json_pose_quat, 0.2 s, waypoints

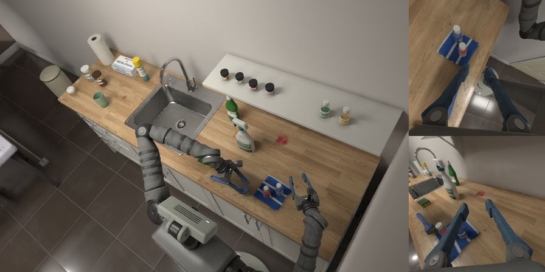R 564 -125 1091, 62 74 -28, 77 -64 0, 45. L 382 57 1092, 11 -51 -85, -92 -37 10, 40. Camera 1 -478 2527, 28 51 -81, 65 -73 -23
{"right": {"position": [0.564, -0.125, 1.091], "rotation": [0.254, -0.725, -0.338, -0.544], "gripper": 0.045}, "left": {"position": [0.382, 0.057, 1.092], "rotation": [0.191, 0.806, -0.527, 0.193], "gripper": 0.040}}

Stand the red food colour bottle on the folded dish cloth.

{"done": true}
